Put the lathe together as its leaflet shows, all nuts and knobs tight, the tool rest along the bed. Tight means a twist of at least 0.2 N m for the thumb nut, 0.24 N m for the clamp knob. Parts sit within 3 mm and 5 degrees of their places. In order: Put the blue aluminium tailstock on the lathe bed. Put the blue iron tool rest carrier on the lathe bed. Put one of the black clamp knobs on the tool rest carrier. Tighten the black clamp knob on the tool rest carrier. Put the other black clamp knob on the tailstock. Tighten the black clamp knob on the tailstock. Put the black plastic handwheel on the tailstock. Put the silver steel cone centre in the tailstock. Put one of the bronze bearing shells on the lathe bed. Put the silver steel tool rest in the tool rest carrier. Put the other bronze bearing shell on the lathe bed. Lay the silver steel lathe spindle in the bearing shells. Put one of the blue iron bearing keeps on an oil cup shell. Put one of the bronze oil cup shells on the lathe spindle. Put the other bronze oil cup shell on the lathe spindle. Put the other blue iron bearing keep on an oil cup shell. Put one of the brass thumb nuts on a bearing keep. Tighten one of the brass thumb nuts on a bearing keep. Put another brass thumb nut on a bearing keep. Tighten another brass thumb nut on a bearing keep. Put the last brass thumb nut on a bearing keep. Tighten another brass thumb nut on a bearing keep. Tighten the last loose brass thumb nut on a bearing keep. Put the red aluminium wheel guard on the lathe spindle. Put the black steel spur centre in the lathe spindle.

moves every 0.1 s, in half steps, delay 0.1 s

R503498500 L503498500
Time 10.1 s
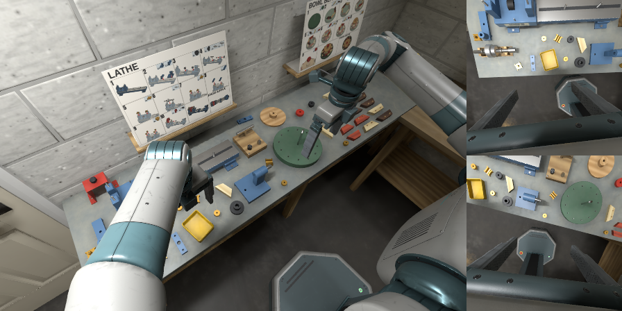C555 R571644365500600500576500566128e625604424 L475657311500600500575500566128e484560231

B502503499
B507509498
B514519495
B521528493
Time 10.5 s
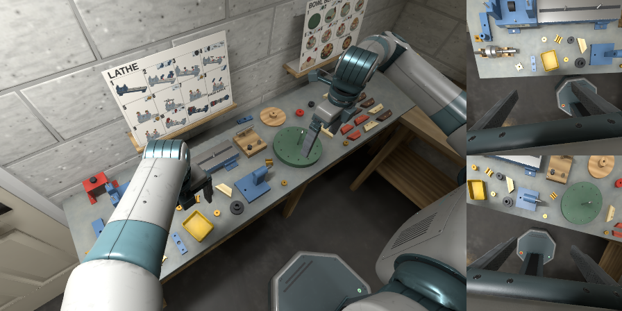C555 R570644365500600500576500565128e623604424 L473656311500600500576500565128e482560231

B527537491
B532544490
B537550488
B540553486
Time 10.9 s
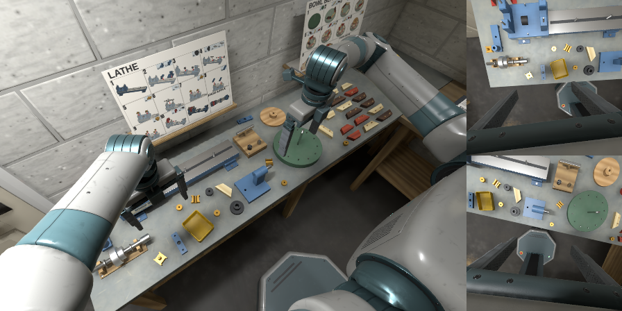C555 R551644365500600500578500563128e609604423 L453657314500600500577500563128e464560234

B541554486
B540554486
L506496500 B539553487
B537549488
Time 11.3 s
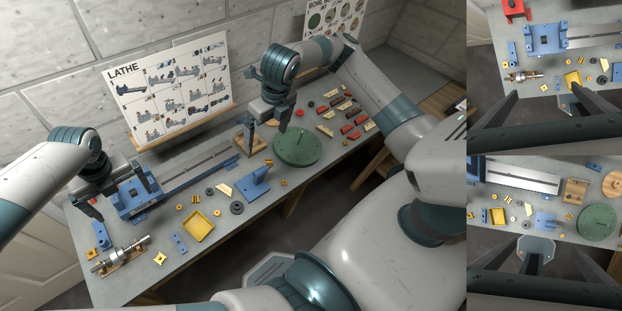C555 R526644367500600500580500560128e587604422 L427657319500600500580500560128e434560238

R507498498 B533544489
B527537490
B521530492
B515521495
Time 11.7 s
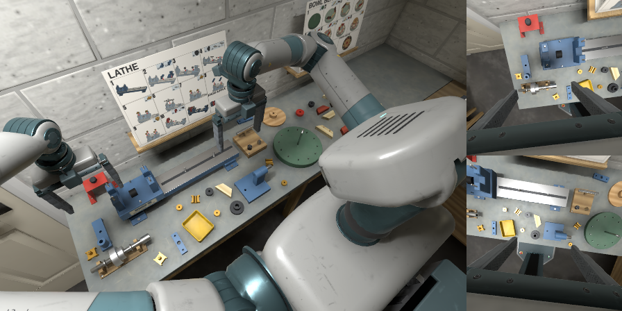C555 R507644368501600500582500557128e569604422 L406657324501600500582500558128e410559243

B508511498
hold
hold
hold
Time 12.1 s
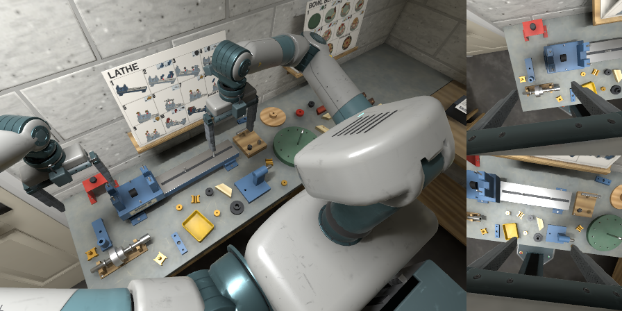C555 R504644368500600500582500557128e564604422 L402657325500600500582500557128e403559245

hold
hold
L498500499
hold
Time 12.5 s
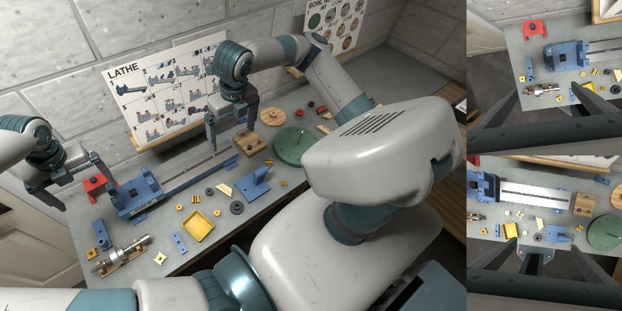C555 R504644369500600500582500557128e563604422 L402657325500600500582500557128e403560245

L502492494
L498490490500498503500
R506498500 L489490485500496503500
L482490482500494503500
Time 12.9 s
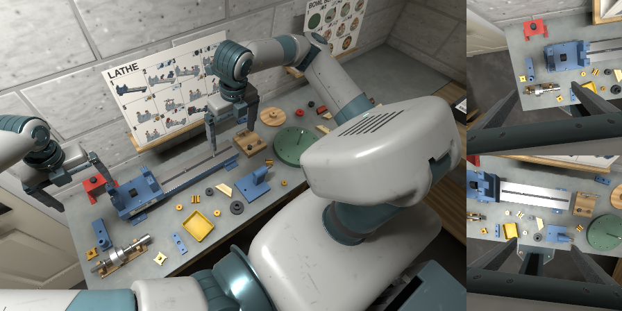C555 R504644369500600500582500557128e563604422 L401656324500600500582500557128e403560244

L475488476500494503500e503498481
L472486471502492504500
L470482464502492504500
L469482460502490504500e506498463
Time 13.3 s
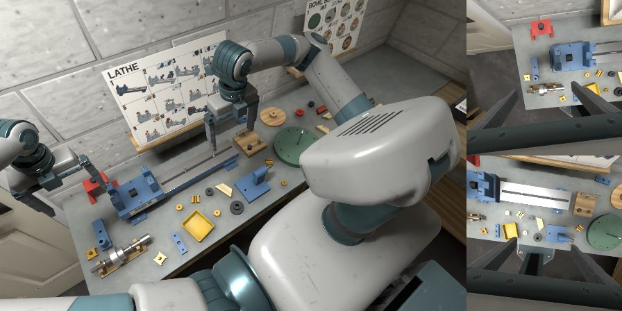C555 R504644369500600500582500557128e563604422 L397654320498600501580501561128e403560240

L465480454502488504500
L462482449500486506500
L460482445500486506500e510504451
L459484441502486504500
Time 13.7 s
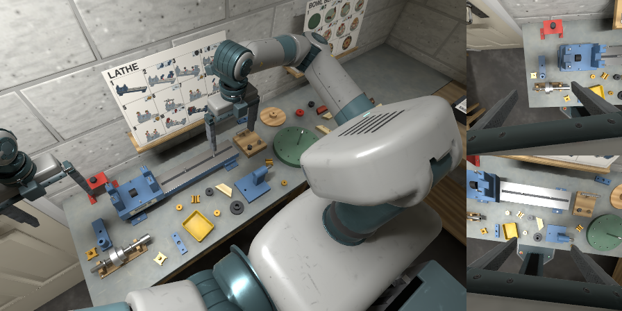C555 R504644368500600500582500557128e564604422 L391652313496600502575502566128e404560232

L460484436502486504500e511508444
L461486432503484503500
L465490430503484503500e511514441
L466496429502484501500
